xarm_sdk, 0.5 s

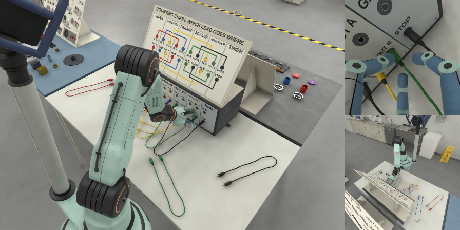R 528 99 65, 72 -20 -66, -69 -19 -70, 32, tips 0 -23 147, 22 13 147, -21 13 147. Base. Camera -130 -355 925, 52 46 -72, 66 -75 0
arm.set_servo_cartesian([528.3, 99.5, 64.8, -133.2, -16.1, -91.2])
arm.set_gripper_position(194)
arm.move_thumb(0.0, -22.6, 146.8)
arm.move_index(21.6, 12.7, 147.3)
arm.move_middle(-21.2, 12.9, 147.3)
base.move(0.0, 0.0, 0.0)

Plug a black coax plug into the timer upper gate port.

arm.set_servo_cartesian([505.8, 71.8, 100.8, -132.2, -10.8, -110.4])
arm.set_gripper_position(180)
arm.move_thumb(0.0, -22.7, 146.8)
arm.move_index(20.5, 11.8, 147.0)
arm.move_middle(-20.0, 12.2, 146.9)
